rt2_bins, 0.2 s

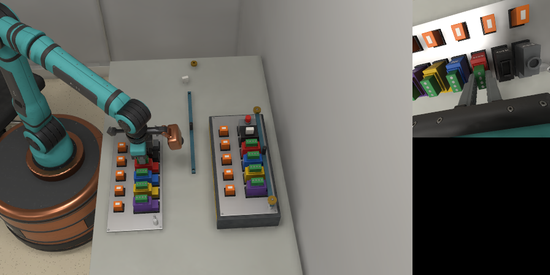R 480 -390 91, 0 0 -100, 12 99 0, 17. Camera 549 -1245 1338, 10 58 -81, 98 -17 0

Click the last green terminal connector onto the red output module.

0 128 128 122 128 128 128 255
